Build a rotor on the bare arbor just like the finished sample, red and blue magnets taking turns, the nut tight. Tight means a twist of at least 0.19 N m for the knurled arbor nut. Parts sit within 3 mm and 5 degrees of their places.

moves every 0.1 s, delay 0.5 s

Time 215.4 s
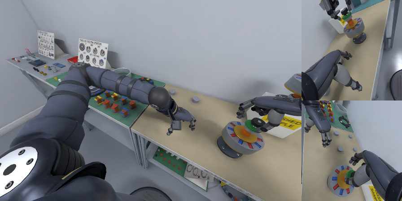C543 R590576306501600500469500595047t515515625i524577625m506577625r490540566l479539560e631532211 L533602316503600491403500474096t515510624i524396625m506396625r490460566l479461560e434549345

Ri498490500m500498500
Ri500498500m500501500 L500499498
hold
R498500503 L498500502
Ri500501500
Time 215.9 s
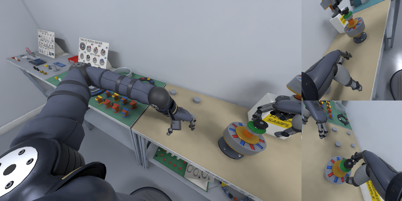C543 R606576304500600500469500595050t515517624i525584626m506578625r490540566l479539560e633535204 L534602316503600491403500474096t515510624i524396625m506396625r490460566l479461560e434549344

R497500512
R490500531
R479500531
R469501511
R465500493e498492501
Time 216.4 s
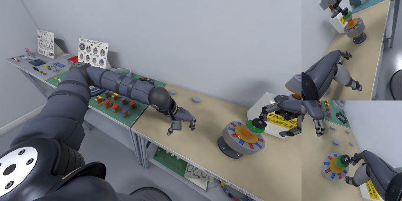C543 R608576305500600500469500595046t515516624i524577626m506577625r490540566l479539560e632536204 L534602316503600491403500474096t515510624i524396625m506396625r490460566l479461560e434549345

R462499484
R469499475t514507501
R488499466t515514501
R512500471t504505500
R531500490t500501500
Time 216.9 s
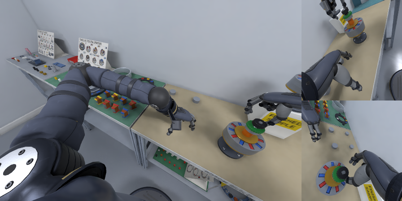C543 R600576314501600499469501595047t510515624i524577626m506577625r490540566l479539560e631532215 L533602316503600491403500474096t515510624i524396625m506396625r490460566l479461560e434549344

R539501505t498499500
R543502511
R532502519t499499500m498487498e500496511 L502501501
R509501531i497489499e498487531
R485500530m500499500e497486533
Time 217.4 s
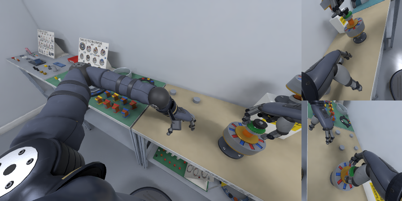C543 R593576301501600500469500595044t517518624i524577626m506577625r490540566l479539560e633534205 L534602316503600491403501474096t515510624i524396625m506396625r490460566l479461560e435549345

R469500512i500499500
R462499495 L497500501
R461499487i501501500m500501500 L498499499
R470498478t513510501i500501500
R491498466t511514500
